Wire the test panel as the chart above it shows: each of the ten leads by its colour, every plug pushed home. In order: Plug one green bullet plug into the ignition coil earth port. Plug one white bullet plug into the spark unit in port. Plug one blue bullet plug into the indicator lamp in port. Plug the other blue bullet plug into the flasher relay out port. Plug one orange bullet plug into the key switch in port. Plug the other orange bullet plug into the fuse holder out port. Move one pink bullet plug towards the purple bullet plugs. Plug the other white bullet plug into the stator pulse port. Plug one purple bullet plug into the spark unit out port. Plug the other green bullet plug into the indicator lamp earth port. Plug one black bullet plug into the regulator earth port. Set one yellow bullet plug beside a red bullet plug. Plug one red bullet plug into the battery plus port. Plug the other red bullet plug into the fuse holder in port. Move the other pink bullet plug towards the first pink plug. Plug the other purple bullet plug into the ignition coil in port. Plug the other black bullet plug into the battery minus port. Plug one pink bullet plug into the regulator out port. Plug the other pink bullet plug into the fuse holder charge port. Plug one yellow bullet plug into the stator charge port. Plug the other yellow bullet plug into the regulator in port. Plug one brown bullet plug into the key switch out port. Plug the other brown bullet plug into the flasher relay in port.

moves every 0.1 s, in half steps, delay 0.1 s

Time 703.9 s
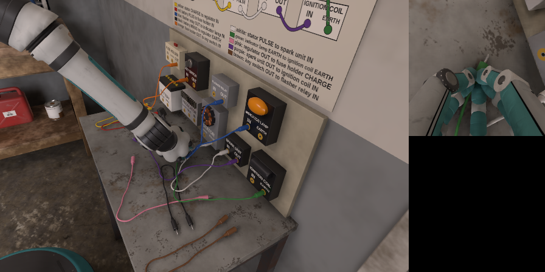C536 R489634413522573565582523447008t500488649i510497649m509510650r496510650l491495650e405515359

R499498504t500512497m491490495r504490496l509505496
R497496501t500512494i489503495m491489494r505489495l510505495
R496492501t500515491i484505492m488485491r508486492l516506492
R496488499t500518489i479507489m485481488r511483490l521507489
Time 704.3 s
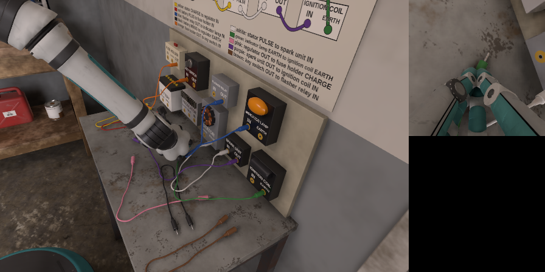C536 R489633413522573565582523447004t500490651i508497651m508509652r497506650l492497651e405515360

R496486499m485481488
R496488499
R498492499m485481488
hold
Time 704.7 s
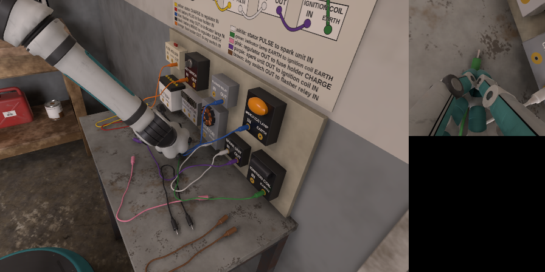C536 R488631413522573565582523447002t500490650i507498651m507509652r497505650l492498651e403514359

hold
hold
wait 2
R498496499500496500500t500516491i482506490m486482489r510486491l519506490
R500496500500494500500t500507494i491503494m492491493r504494495l509503494
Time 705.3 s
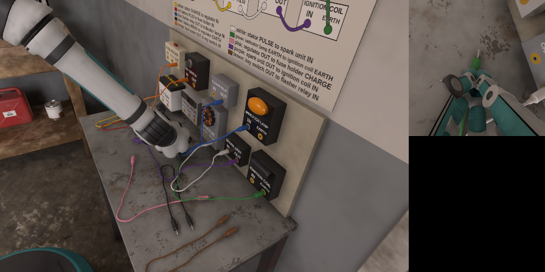C536 R488631413521573565582523447002t500490650i507498651m507508652r497505650l492498651e403514359

R503494503499490497500t500494497i505498497m501502496r495506498l495498497
R502494505499488497500t500489498i515495498m507511497r489514499l486495498
R501494504501486498500m507511498l484495498
R501494503501488498500t500494499i509498498m503506497r494508498l490497496
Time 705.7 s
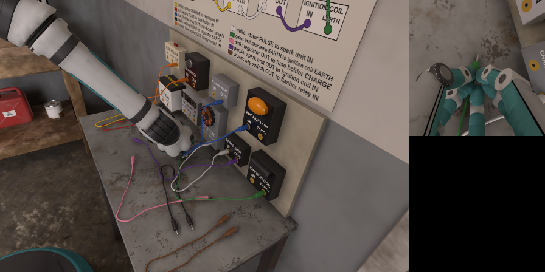C536 R488630414517573566586522454017t500482648i514495648m510513649r491512648l485495649e404515359

R501494503501492498500r498502498l497499498
R499496502500494500500t500500499
R500498500
Rl501501500
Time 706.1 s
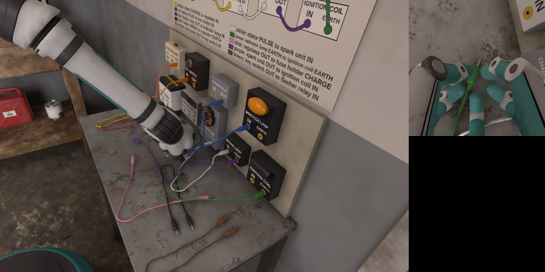C536 R489629415513573567589521459026t500479647i520494646m512517647r488517647l479493646e406516359

hold
hold
R499500502500498500500
R501504503500494500500
R501506504500492500500
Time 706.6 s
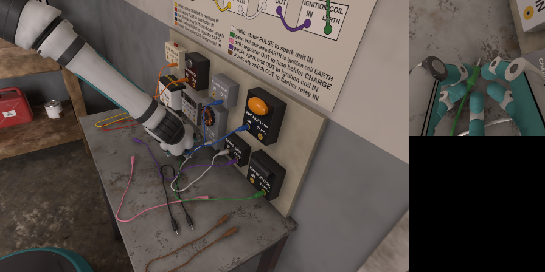C536 R489630415512573567589521460026t500479647i520494646m512517647r488517647l480494646e406516359

R502506505501492498500
R502508505501492498500
R499508502500494500500
R498506499
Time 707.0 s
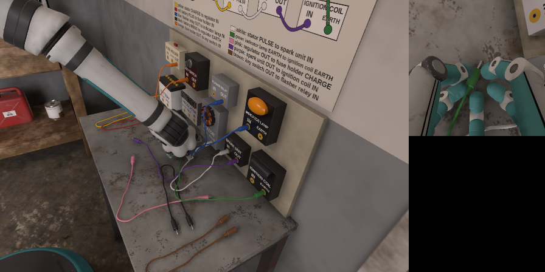C536 R490632416509573568592521466026t500479647i520494646m512517647r488517647l480494646e409519360

R498506499
R497506501
R497506501
R498506499
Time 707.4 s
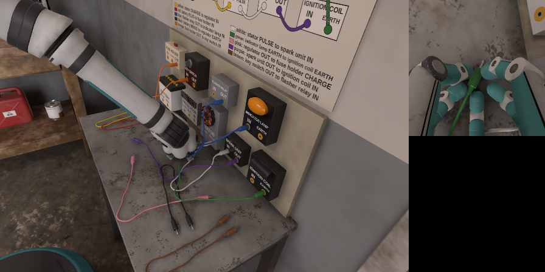C536 R490633416508573568592521466025t500479647i520494646m512517647r489516646l481494646e410520360

R498506499r498501501
R497508501l497500502
R497508501r497502502l496500502
R496510501r496503502
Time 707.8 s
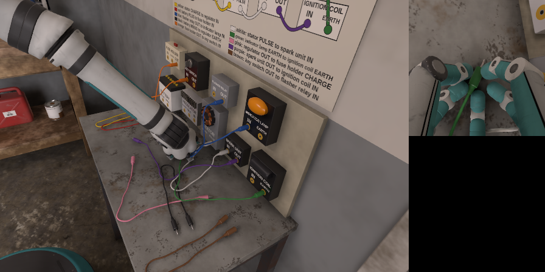C536 R490634416508573568592521466024t500479647i520494646m512517647r491515645l484493645e410520360

Rr494504503l494500503
Rl492501503
Rr492504503l491501504
Rr491505504l490501504
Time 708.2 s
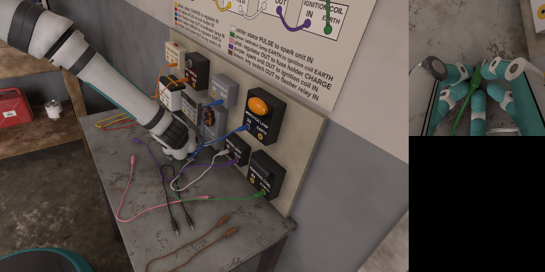C536 R490634416508573568592521466023t500479647i520494646m512517647r492515645l485493645e410520360

Rt500501500i499500500m500499500r494502503l494501503
Rt500505500i496501500m497496500r498498502l500502502
R497512501r499498502l501502502
Rt500505500i495501500m497496500r499497502l501502502
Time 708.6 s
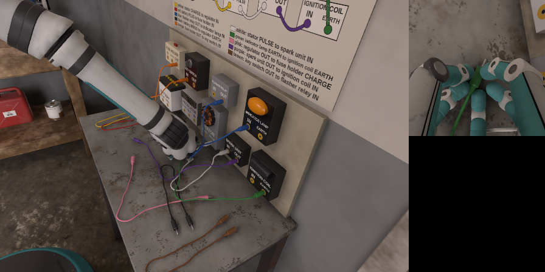C536 R490634416508573568592521466019t500482647i518494647m511515647r493514645l486494645e410520360

Rt500505500i495501500m497495500r496501502l496501502
R497506503t500505500i495502500
Rt500502499i498501499m498497499r498498501l499503501
Rt500506497i493502496m495494495r501493498l505504498
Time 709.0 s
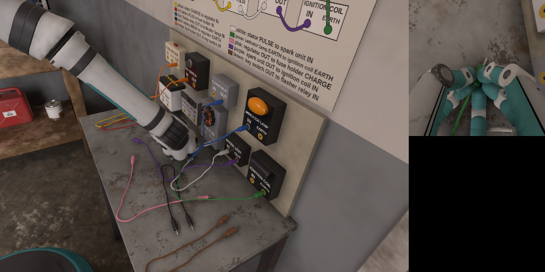C536 R490635416508573568592521466011t500486647i513496647m509511647r495512645l489494645e410520360

Rt500509495i489503494m492490493r504489496l510505496
Rt500509495i489504494m492490493r504489495l510506495
Rr504490495
hold
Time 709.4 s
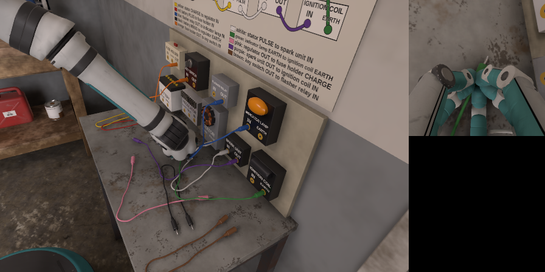C536 R489635416508573568592521466007t500488646i509496645m508508646r496510645l491495645e410521360

Rt500506497i495503497m494494496r502493497l506504497
Rt500508496i492503495m493492494r503490495l508505495
Rm492492493l509505494
Rm492491493r504490494
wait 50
R497502501
R499500502
R499498502
R500496500
R498492499
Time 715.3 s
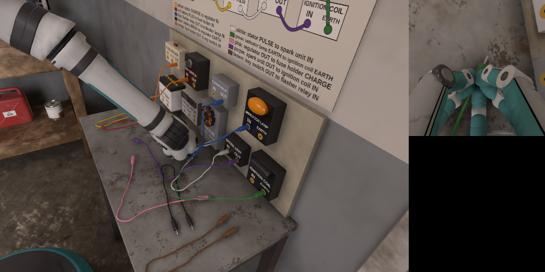C536 R490635416508573568592521466006t500488646i509496645m508508646r496510645l491495645e410521360

R498490499
R499490497
R499488497
R498486495
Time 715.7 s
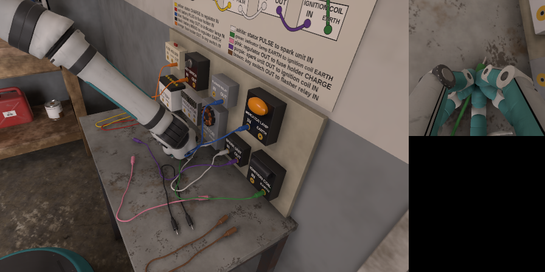C536 R490634416508573568592521466006t500488646i509496645m508508646r496510645l491495645e410520360

R498488495
R497490497
R497492497
R497494497
